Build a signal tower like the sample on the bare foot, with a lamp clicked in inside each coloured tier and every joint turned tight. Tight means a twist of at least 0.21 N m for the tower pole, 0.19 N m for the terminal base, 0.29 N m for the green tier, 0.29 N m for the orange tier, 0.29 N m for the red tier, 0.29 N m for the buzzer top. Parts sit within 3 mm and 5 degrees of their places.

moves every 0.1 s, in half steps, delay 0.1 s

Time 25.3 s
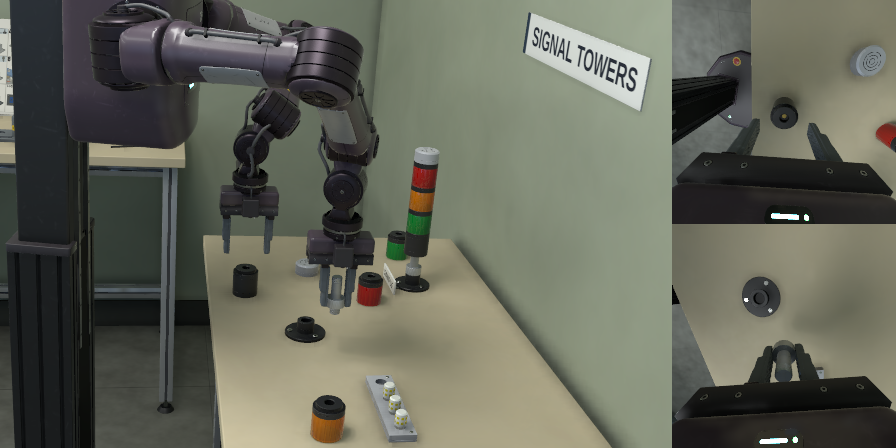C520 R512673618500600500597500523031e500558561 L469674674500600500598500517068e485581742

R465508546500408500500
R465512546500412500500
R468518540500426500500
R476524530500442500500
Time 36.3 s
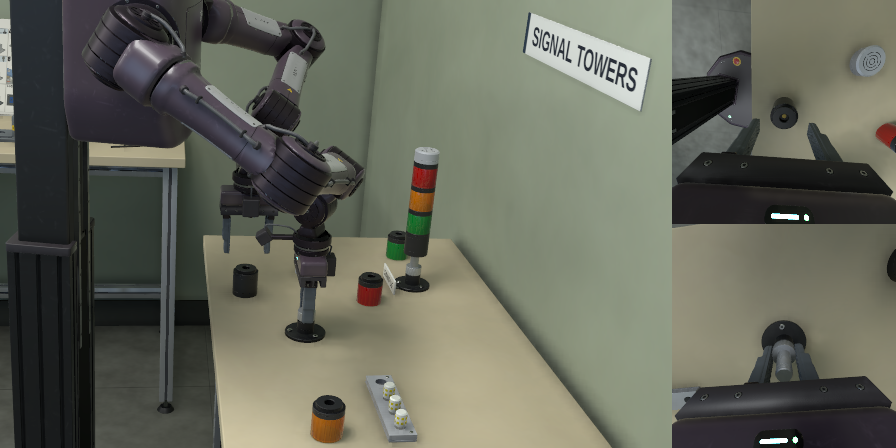C520 R501688634500600500487500599031e491598564 L469674674500600500598500517068e485582742

R497500499500500500514
hold
hold
hold
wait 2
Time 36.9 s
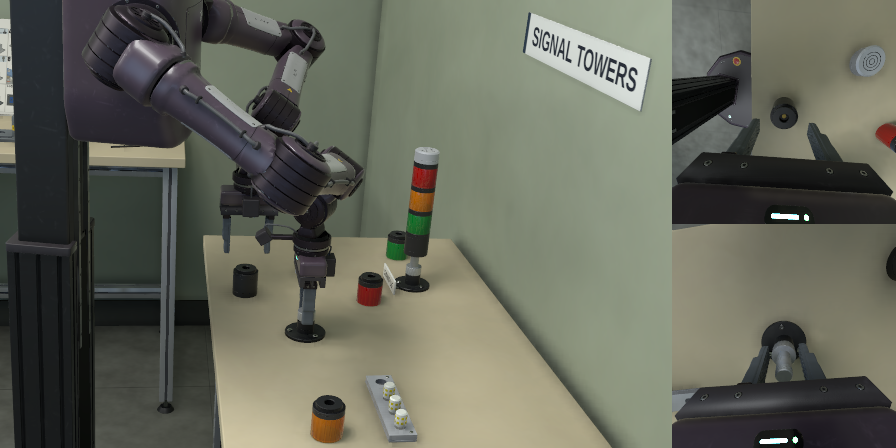C520 R501688634500600500487500599045e491598564 L469674674500600500598500517068e485581742

R499500498500492500500
R499498498500454500500
R500496500500414500500
R500496500499398498500
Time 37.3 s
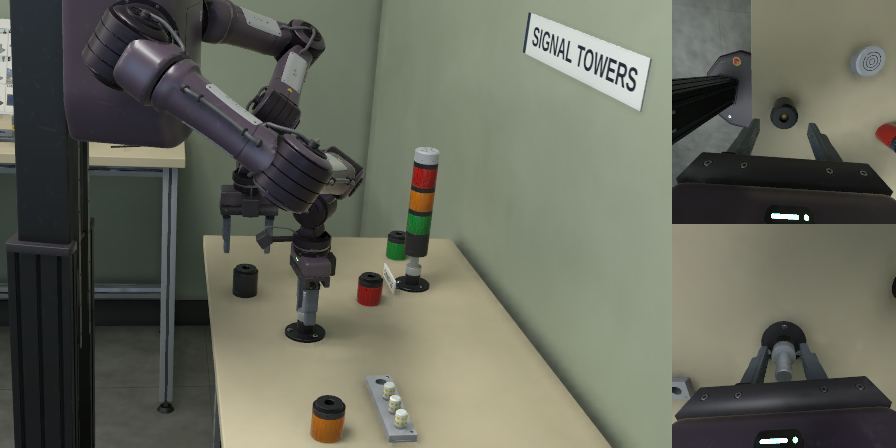C520 R501688634500600500463500593045e491597564 L469674674500600500598500517068e485581742

R497500499500394500500e518468508
R497500499500394500500
R499498498500394500500
R499498498500394500500
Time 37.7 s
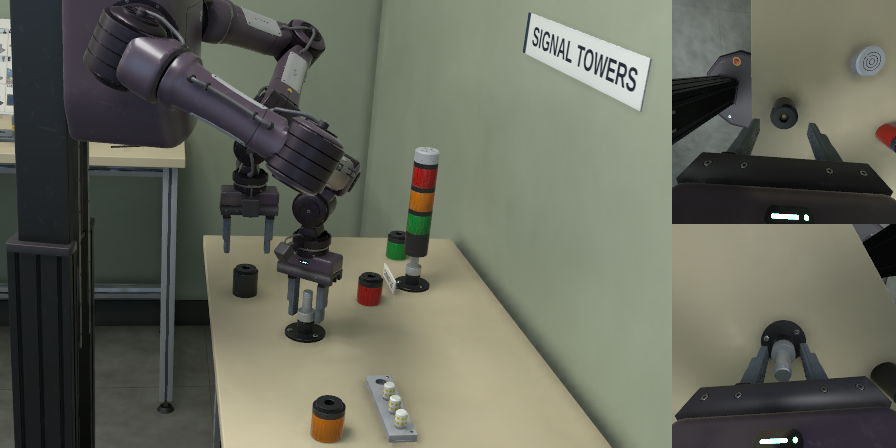C520 R501688634500600500407500537045e495591566 L469674674500600500598500517068e485581742

R499498498502394499500e516466511
R497498499500394500500
R497498499500394500500
R499498498500396500500
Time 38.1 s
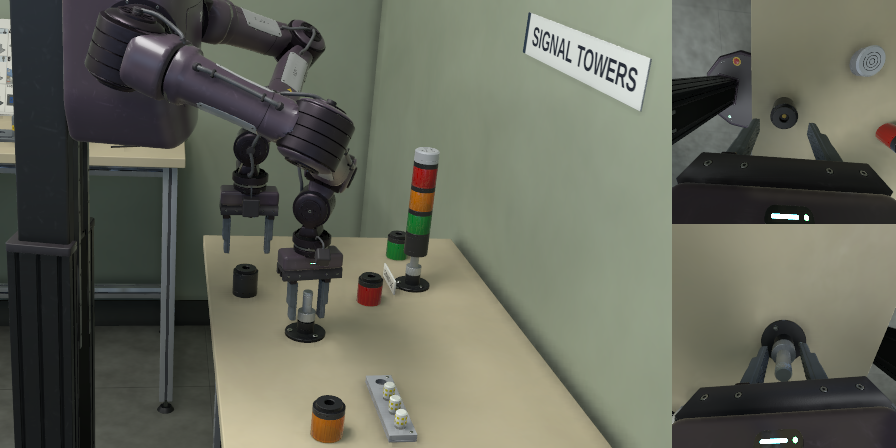C520 R501688634500600500409500458045e498584569 L469674674500600500598500517068e485582742

R499498498500396500500e513462518
R497498499500394500500
R497498499500394500500
R497500499500394500500
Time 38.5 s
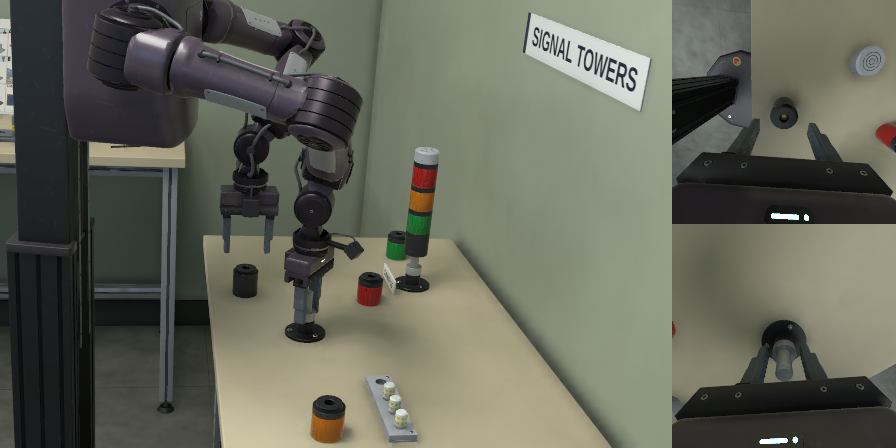C520 R501688634500600500468500405045e501577573 L469674674500600500598500517068e485581742

R499500498502394499500
R499498498500394500500e504480511
R499498498500394500500e500500500
R497498499500394500500e499506494
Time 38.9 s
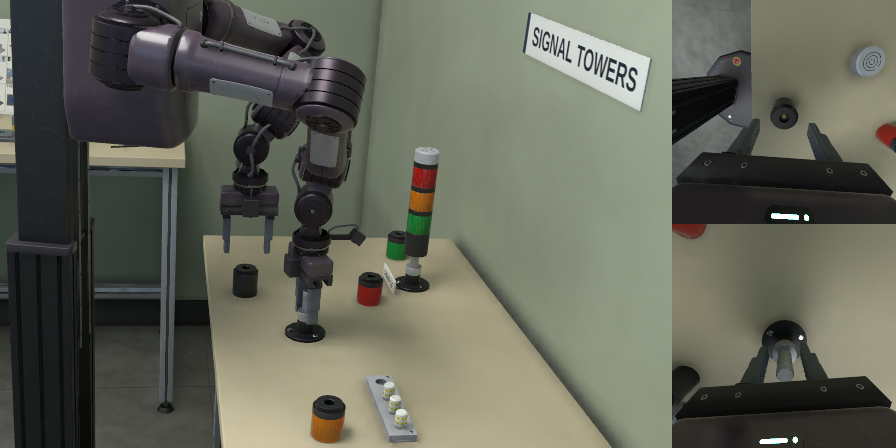C520 R501688634500600500548500412045e502571577 L469674674500600500598500517068e485582742

R499500498500396500500e501494502
R499500498500396500500e500498504
R499498498500402500460e500500500
R497498499500438500460
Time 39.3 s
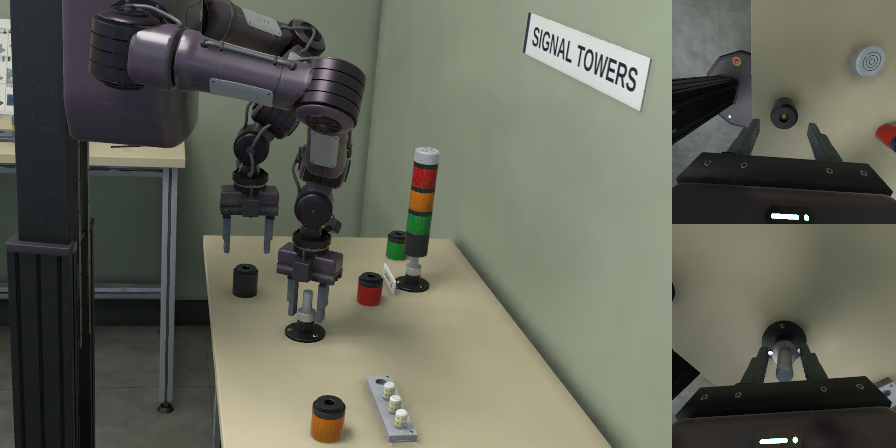C520 R501688634500600500596500473045e502571577 L469674674500600500598500517068e485581742

R497500499500478500460
R499498498
R499498498500502500464
hold
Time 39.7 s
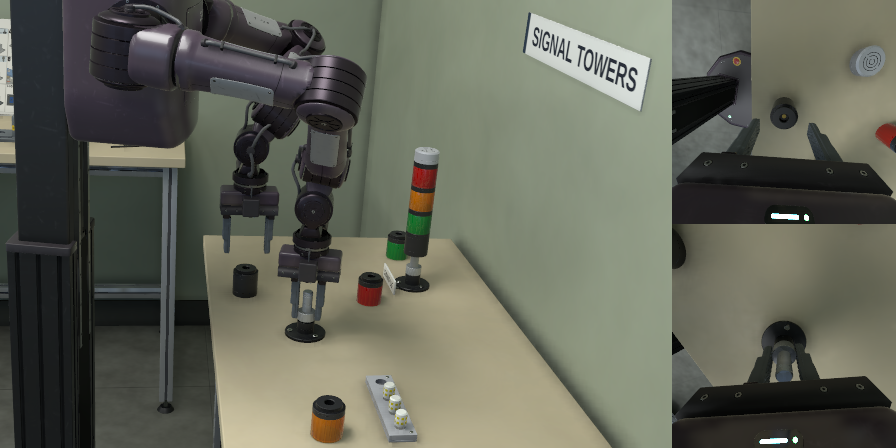C520 R501688634500600500600500491031e503570577 L469674674500600500598500517068e485582742

R496498498500508500500
R496498498500546500500
R496498498501588502500
R496500498500606500500
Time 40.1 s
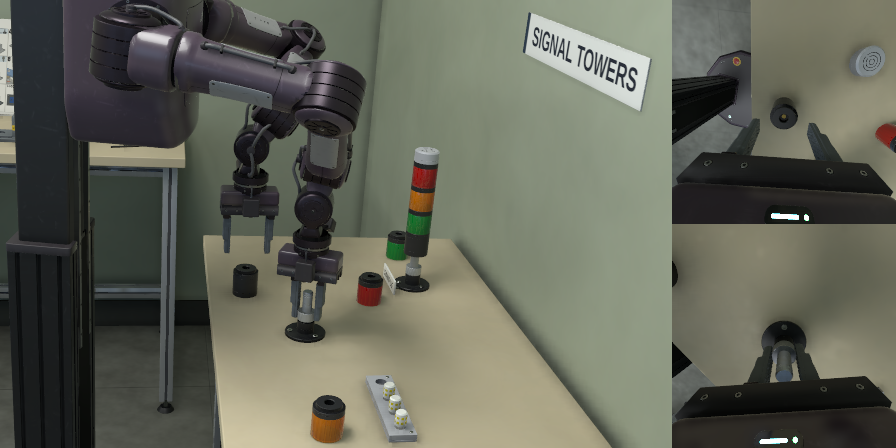C520 R501688634500600500594500467031e502572576 L469674674500600500598500517068e485582742

R496500498500608500500
R496500498502608499500
R495500499500610500500
R496500500500610500500
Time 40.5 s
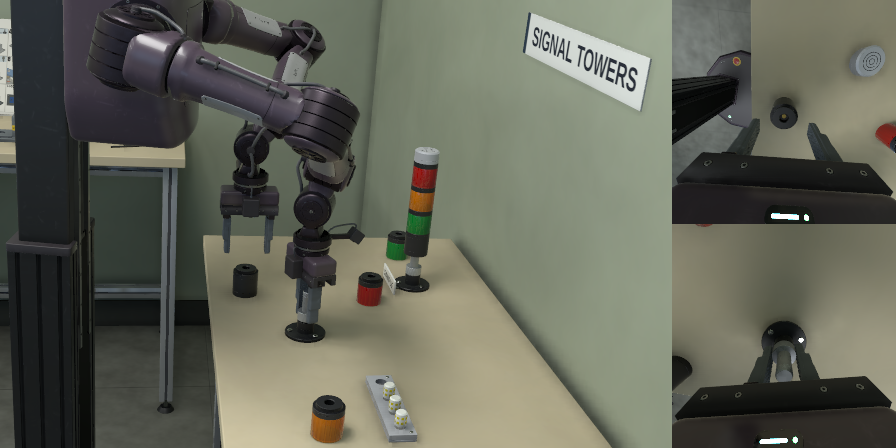C520 R501688634500600500539500408031e500580570 L469674674500600500598500517068e485582742

R496500500502608499500
R496500500502608499500
R496500500500608500500
R496500500500610500500e486528492
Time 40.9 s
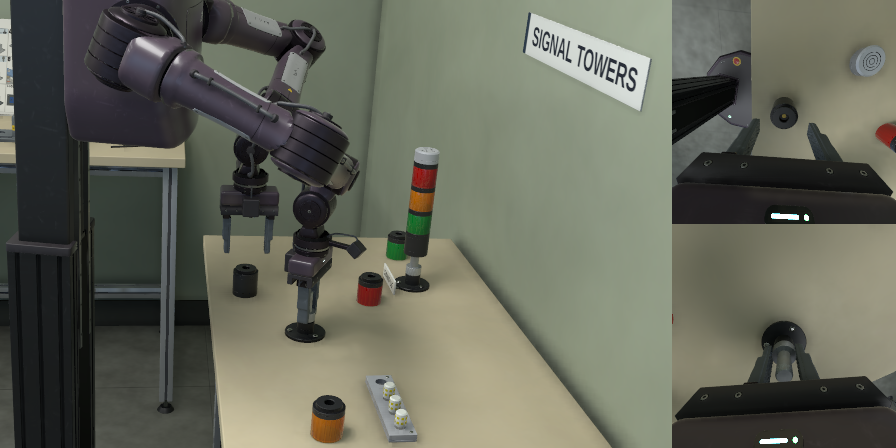C520 R501688634500600500458500409031e496588567 L469674674500600500598500517068e485582742

R496500500502610499500
R496500500502608499500
R496500500502608499500e495510499
R497500502502608499500
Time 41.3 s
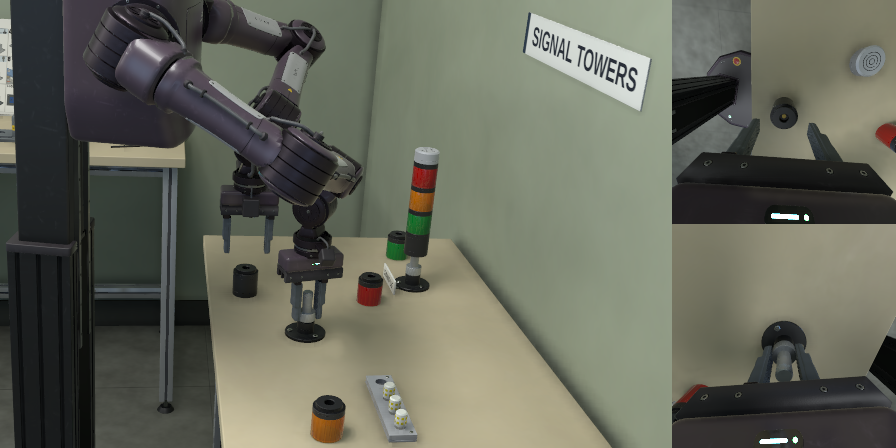C520 R501688634500600500405500470031e493595565 L469674674500600500598500517068e485582742

R497500502502608499500e500500500
R497500502502608499500e501498502
R498500501500608500500e501498502
R498500501500610500500e498504501
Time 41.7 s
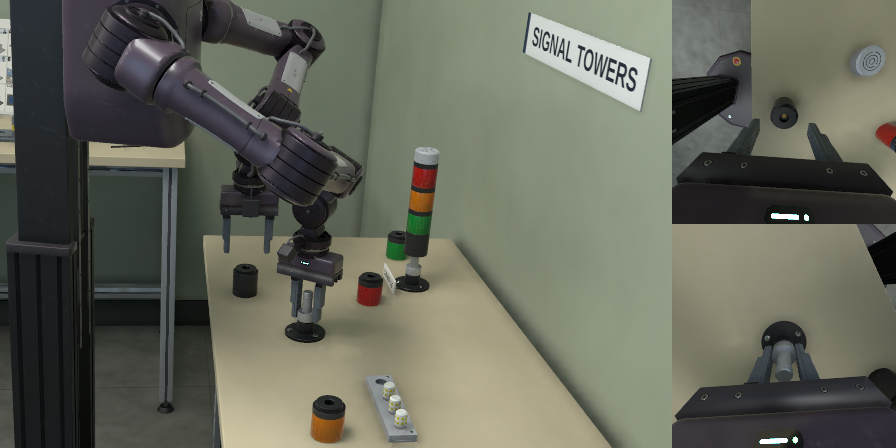C520 R501688634500600500414500550031e493595565 L469674674500600500598500517068e485581742

R498500501499608498500e500502500
R498500501500608500500
R498500501500600500500e489518497
R498500501499562498500
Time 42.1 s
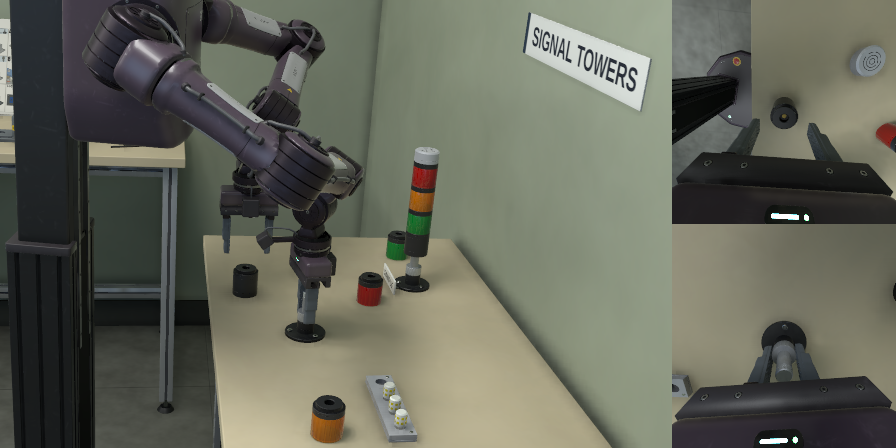C520 R501688634500600500478500598031e492597564 L469674674500600500598500517068e485582742

R498500501499522498500
hold
hold
R499500498500498500513
hold
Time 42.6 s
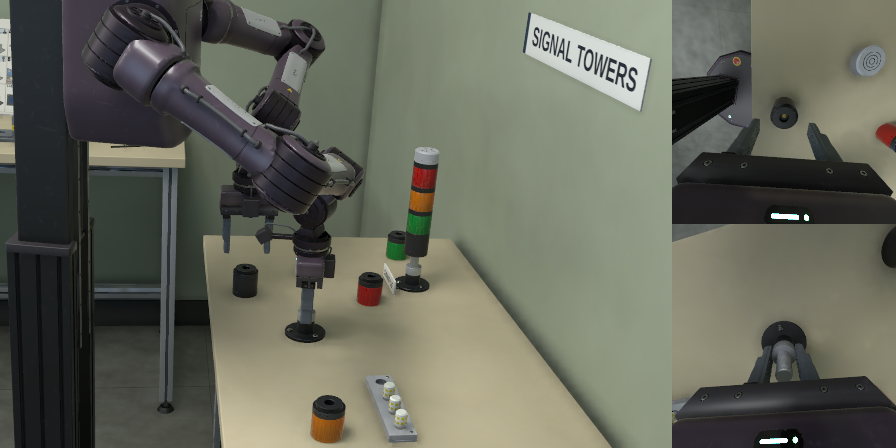C520 R501688634500600500497500600031e491598564 L469674674500600500598500517068e485581742

hold
hold
R497498499500492500500
R497498499500454500500
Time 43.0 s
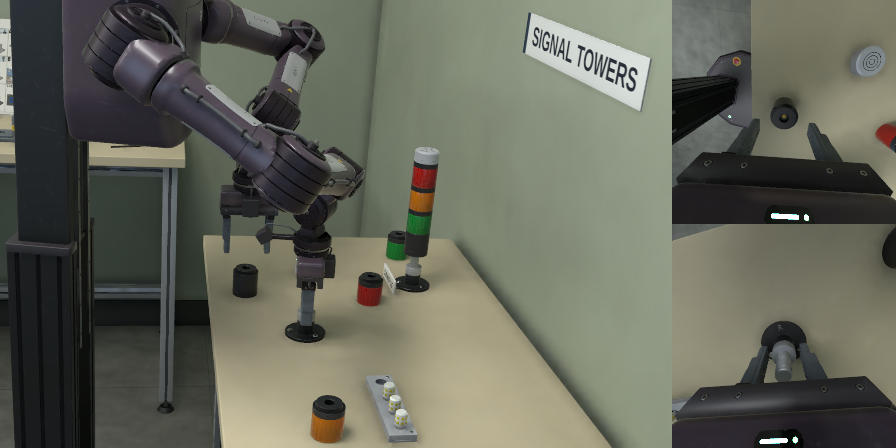C520 R501688634500600500496500600044e491598564 L469674674500600500598500517068e485581742

R499498498500412500500
R500498500500392500500e518470508
R498498501502390499500
R497498499502390499500
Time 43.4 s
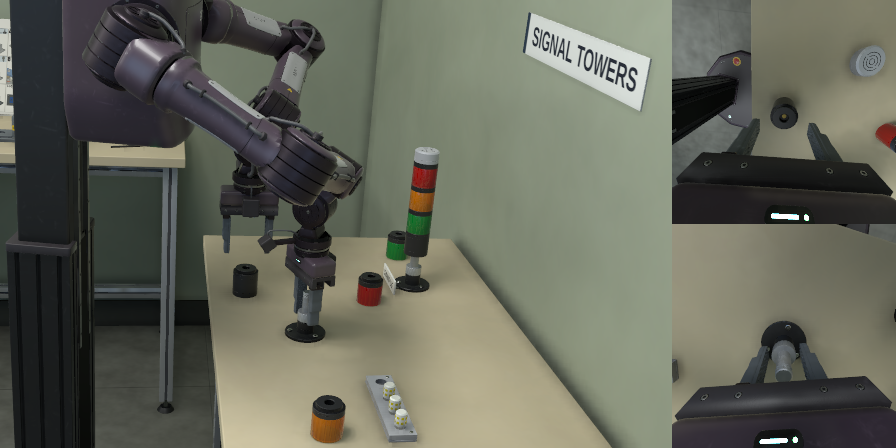C520 R501688634500600500443500582044e494594565 L469674674500600500598500517068e485582742

R498498497500388500500e517466513
R499498498500390500500
R497498499500390500500
R497498499500390500500e516466519
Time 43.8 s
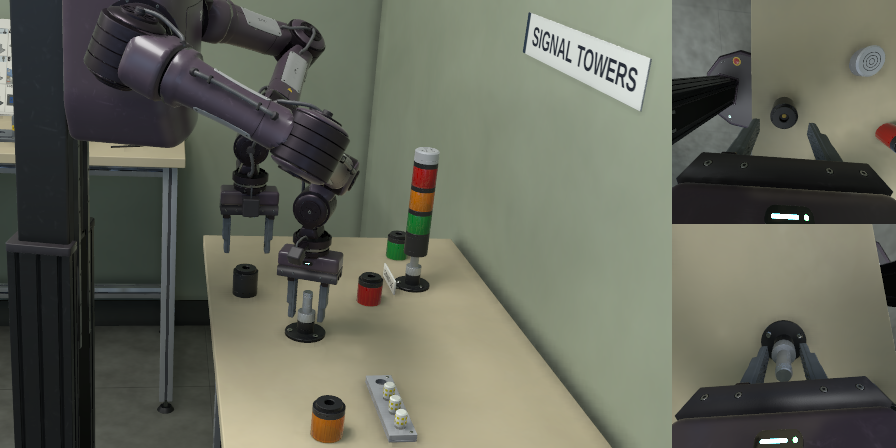C520 R501688634500600500401500512044e497587567 L469674674500600500598500517068e485581742

R499498498500390500500
R499498498502390499500
R497498499502390499500e512464521
R499498498500390500500
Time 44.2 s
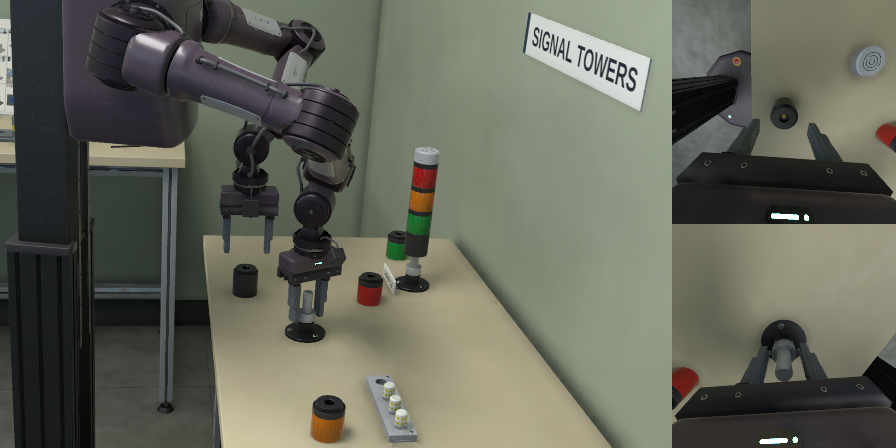C520 R501688634500600500426500433044e500580571 L469674674500600500598500517068e485582742

R498498501500388500500
R498500501502388499500
R499500498502390499500e504482514
R498498497500390500500e500498504
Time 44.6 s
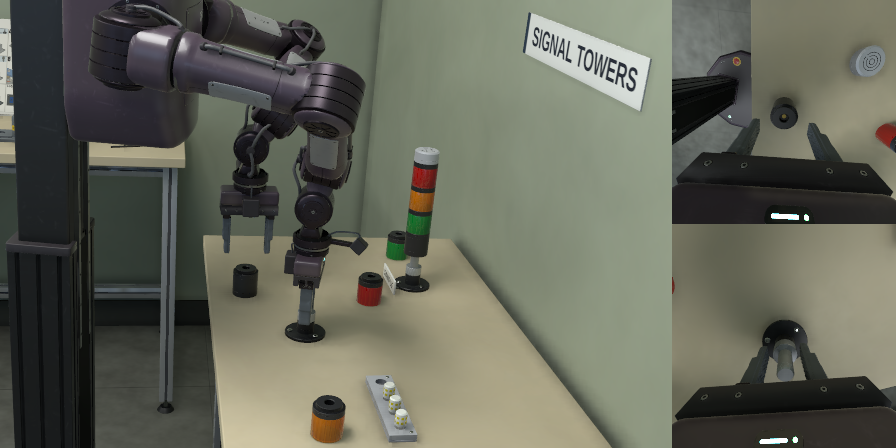C520 R501688634500600500502500400044e502572576 L469674674500600500598500517068e485582742

R498498497500390500500e499506494
R499498498500390500500e499508494
R497500499500390500500e500502500
R497500499500390500500e501496502
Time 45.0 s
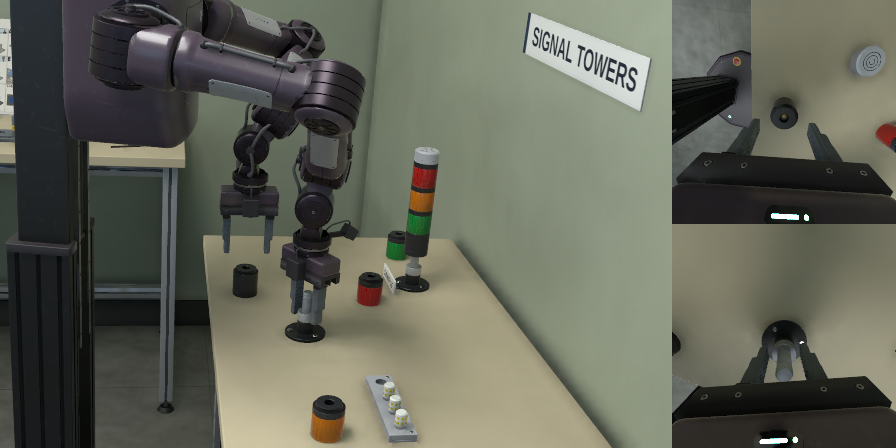C520 R501688634500600500576500435044e502572576 L469674674500600500598500517068e485582742

R497498499502396499460e501494502
R499498498500436500460
R499498498500480500460e499504503
hold
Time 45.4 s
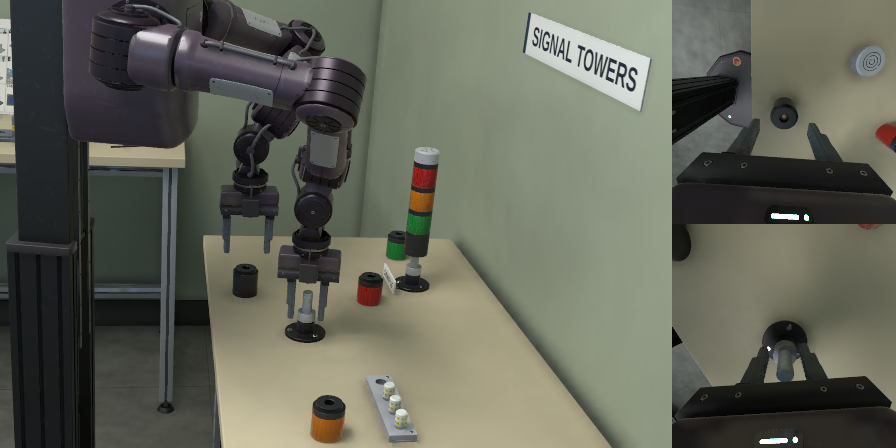C520 R501688634500600500600500500044e503571577 L469674674500600500598500517068e485582742

R499500498500500500467
hold
R496500498500508500500
R496500498500550500500
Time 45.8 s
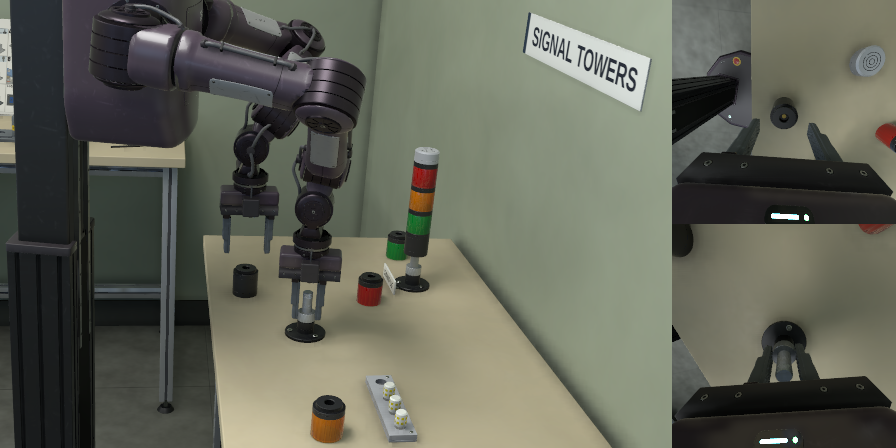C520 R501688634500600500600500501031e502571577 L469674674500600500598500517068e485582742

R496500498500592500500
R496500498500610500500
R496502498500614500500
R496502498500616500500
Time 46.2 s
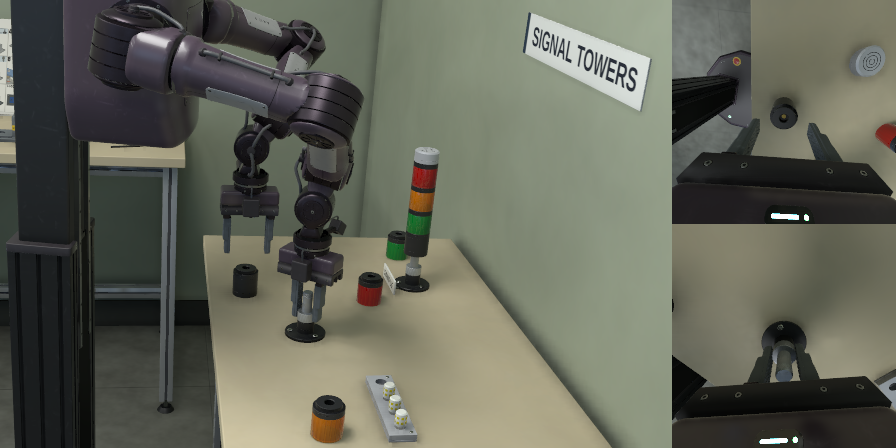C520 R501688634500600500584500446031e501577572 L469674674500600500598500517068e485582742

R495502499500616500500
R495502499500616500500
R495502499500616500500e486532488
R496502500500614500500
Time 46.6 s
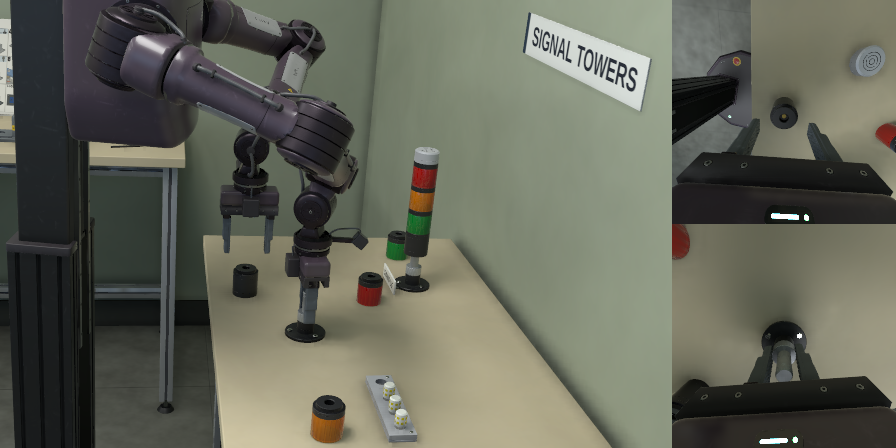C520 R501688634500600500512500401031e498586568 L469674674500600500598500517068e485582742

R496502500500614500500
R496502500500616500500
R496502500500616500500
R496502500500614500500e490520499
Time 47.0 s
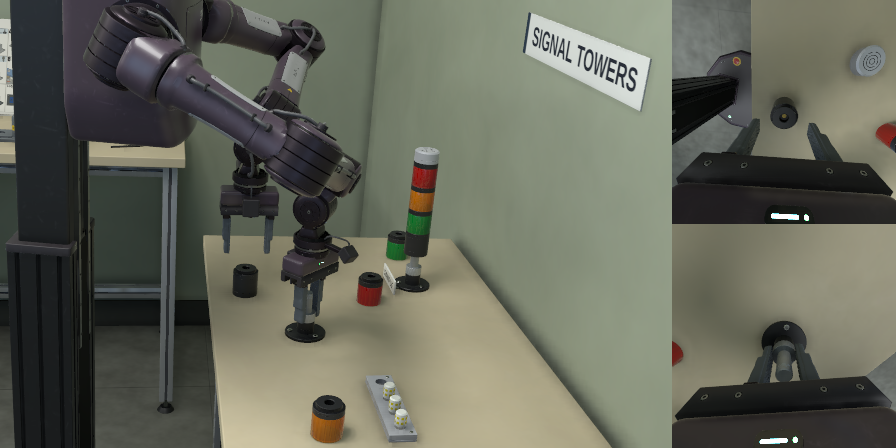C520 R501688634500600500431500428031e494593565 L469674674500600500598500517068e485581742

R496502500500614500500e498506501
R497502502500616500500e502500503
R497502502500616500500e499504503
R497502502500616500500e499502503
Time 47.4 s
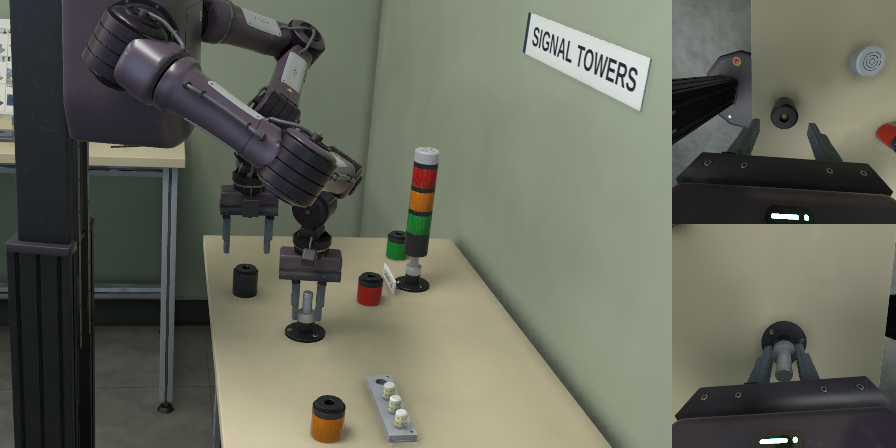C520 R501688634500600500400500506031e493595564 L469674674500600500598500517068e485582742

R498502501500616500500e499502503
R498502501500618500500e500500500
R498502501500614500500
R497500499500590500500
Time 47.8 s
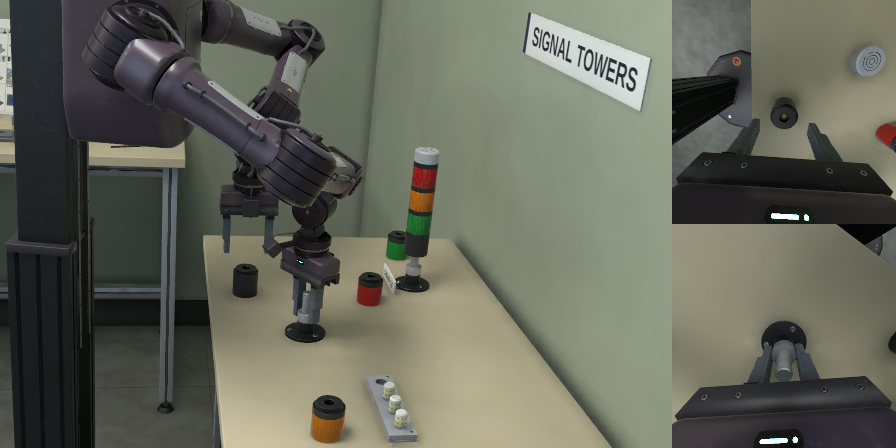C520 R501688634500600500440500580032e493595565 L469674674500600500598500517068e485582742

R497500499500566500500
R497500499502536499500
hold
R498500501500506500500
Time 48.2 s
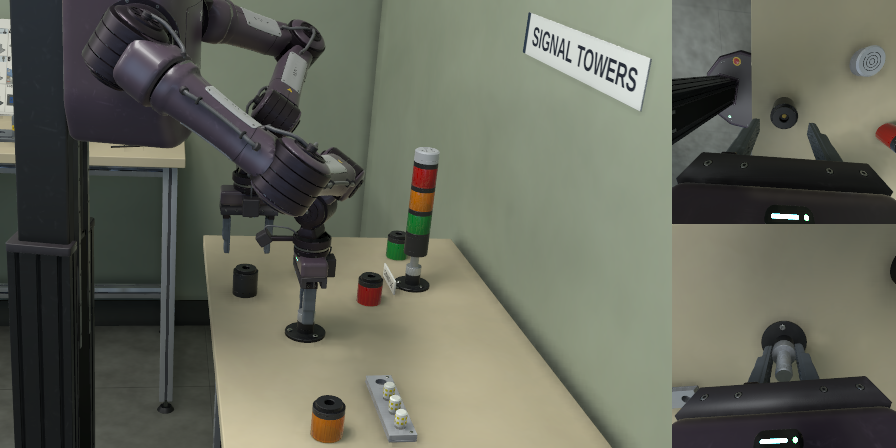C520 R501688634500600500484500599031e491599564 L469674674500600500598500517068e485582742

hold
hold
L499512498
R497500499500504500517 L501528497
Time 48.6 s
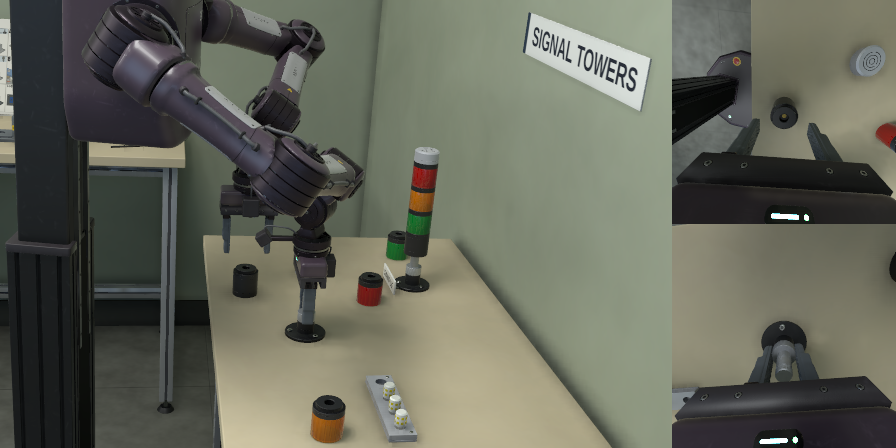C520 R501688634500600500485500599031e491599564 L469674674500600500598500517068e485582742

L499544498
L499552498
L497550499
L497544499
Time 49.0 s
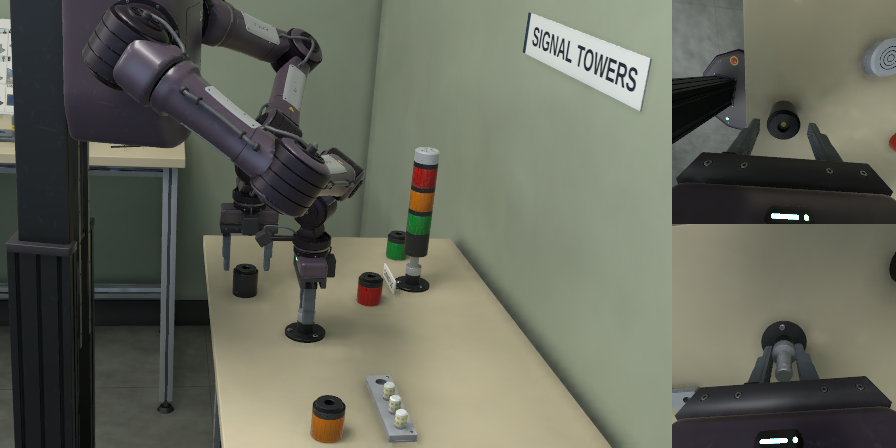C520 R501688634500600500485500599037e491599564 L470684673500600500598500517068e484586741

L497530499
L499518498499500498460
L499508498499500498460
L497502499500500500460
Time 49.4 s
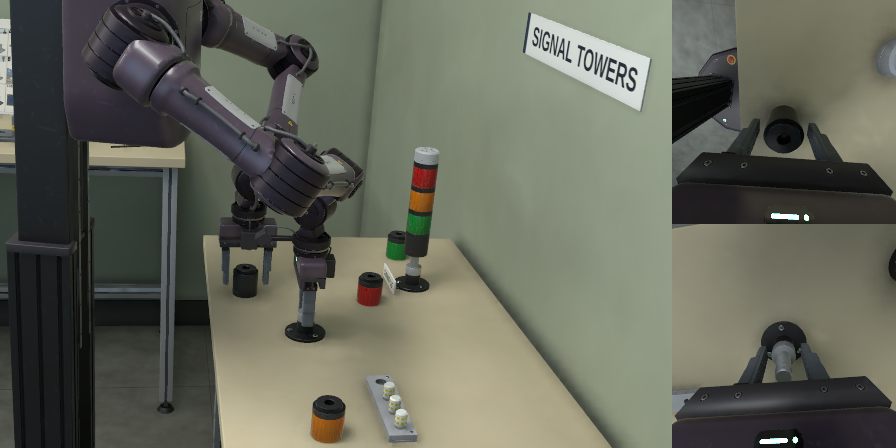C520 R501688634500600500487500599048e490599564 L470691674500600500599500517068e483590741

hold
hold
L499500498500500500460
L499500498500500500490
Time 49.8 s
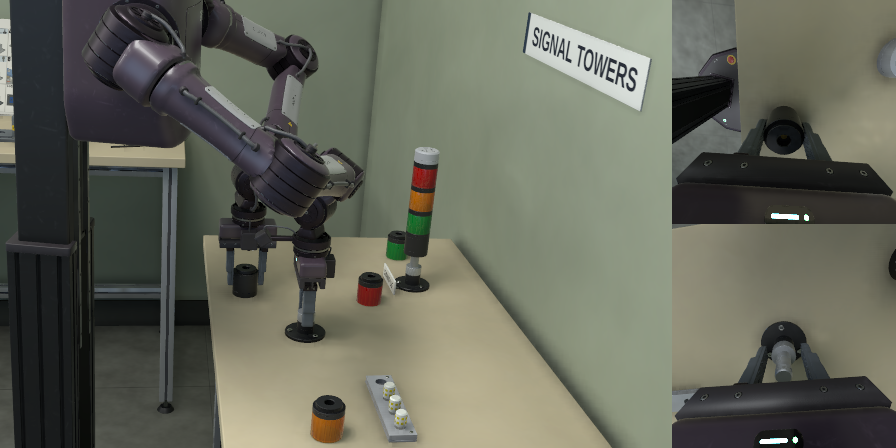C520 R501688634500600500487500599048e490599564 L470691674500600500599500517049e482590741

L499498498500500500490
L499500498500500500490
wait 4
R500478500e514474501 L497478499
R499456498500498500489e525454499 L499456498500498500500
R502440492500492500500e529438494 L507440491500492500500
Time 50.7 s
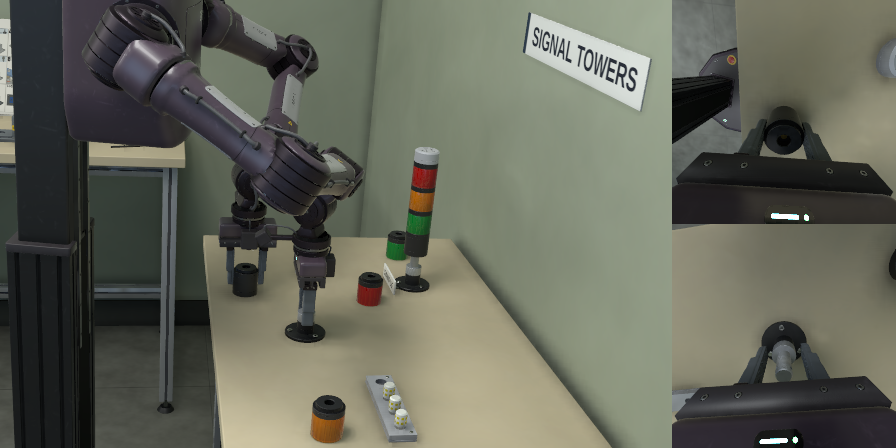C520 R501687634500600500487500599048e492597564 L470689673500600500598500517049e483589741

R506434483500486500500e528428488 L512432481500486500500
R517440469500482500500e522420478 L524432465500480500500e544460460
R525452453500478500500e511422468 L534440452503476501500e565442436
R538464434501474502500e497438451 L545448439503472501500e567430421
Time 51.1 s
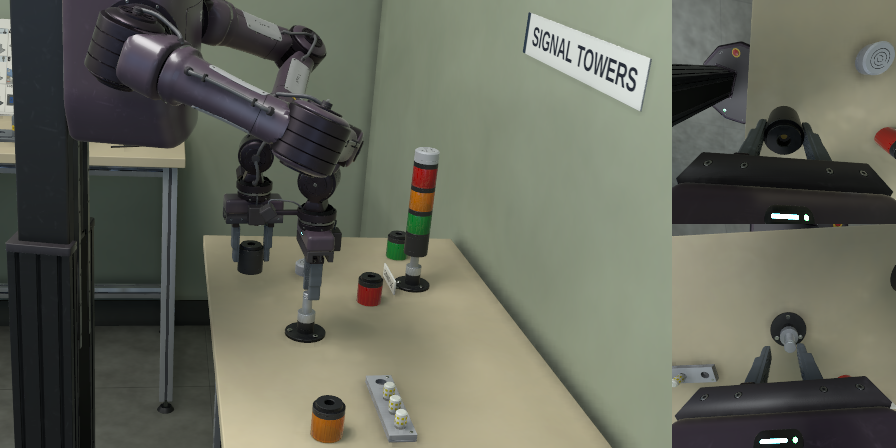C520 R503673630501600500477500597037e497581561 L473675669500600499596500528049e488582738

R546474417501468502500 L554454426500468500500e554434419
R553482406500462500500 L561460418500464500500e543440416
R557488399500458500500 L566464412500464500500e533458418
R561494394500456500500 L566472415500466500500e523470421
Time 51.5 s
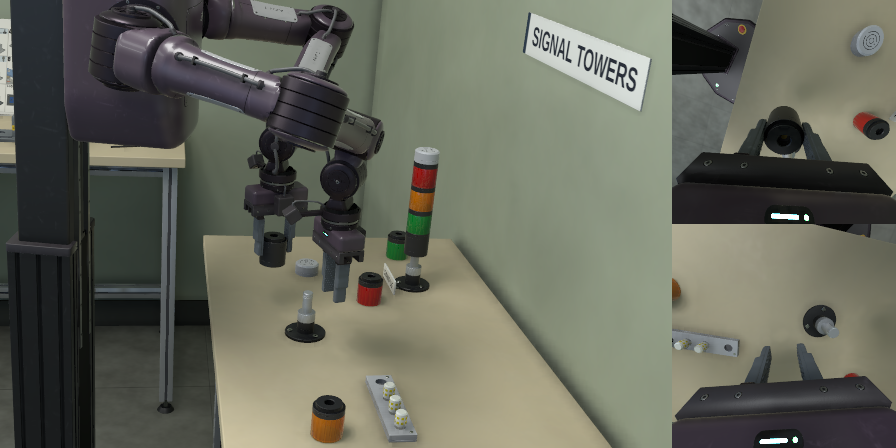C520 R514667613500600500454500589037e494570548 L485665654500600500587500550049e501568720

R562500396499458498500 L557482424499470498500e517470430
R561504399499460498500e487492478 L547496438499478498500e510488443
R555508405500464500500e481500476 L535512456499486498500e506508459
R546516420499470498500 L519520477
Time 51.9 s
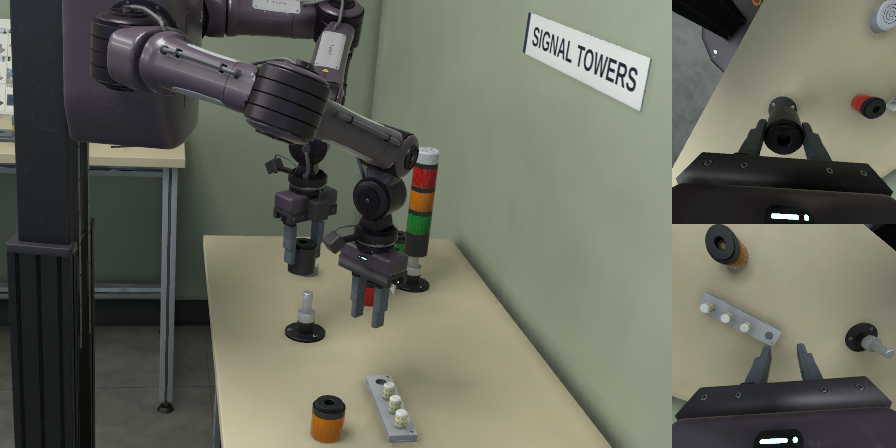C520 R528668590500600500428499570037e488566537 L498661637500600501573500568049e505563704

R534524440499478498500 L508522493
R521524464 L500512500
R510520485
R500512496
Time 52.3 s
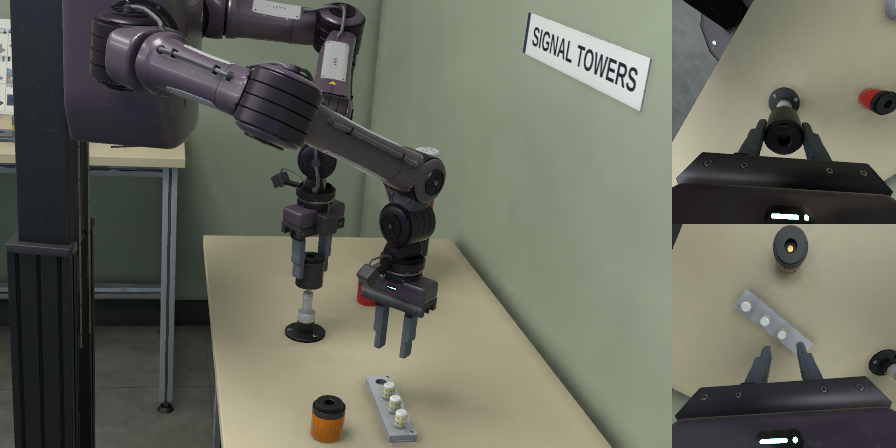C520 R536672576500600501418499557037e486567535 L501666633500600500572500570049e505566700

hold
R498498501
hold
hold
